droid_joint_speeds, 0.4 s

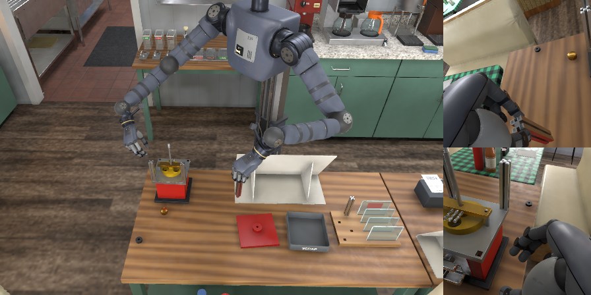R joints 45 22 -45 39 98 -63 -47, 591 -154 951, -34 39 -85, 72 69 2, 41, tips 15 19 124, 24 75 125, 6 75 125, -10 40 66, -21 39 60. L joints -8 50 0 114 52 -59 6, 455 332 1052, 0 -11 -99, -97 23 -2, 5, tips 15 -31 124, 16 -58 126, 7 -44 73, -10 -41 64, -21 -40 58. Torso joints 928. Base. Camera 1126 972 2000, -51 -56 -65, -75 66 1

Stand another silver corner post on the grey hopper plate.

[0.01, -0.01, 0.00, -0.03, 0.00, 0.00, -0.01, 0.57, 0.000, 0.000, 0.000, 0.000, 0.000, 0.000, 0.000, 0.000, 0.000, 0.000, 0.000, 0.000, 0.000, 0.000, 0.000, 0.44, -0.22, -0.54, 0.14, -0.20, -0.23, 0.03, 0.96, 0.000, 0.000, 0.000, 0.000, 0.000, 0.000, 0.000, 0.000, 0.000, 0.000, 0.000, 0.000, 0.000, 0.000, 0.000, 0.000, 0.000, 0.000, 0.000]
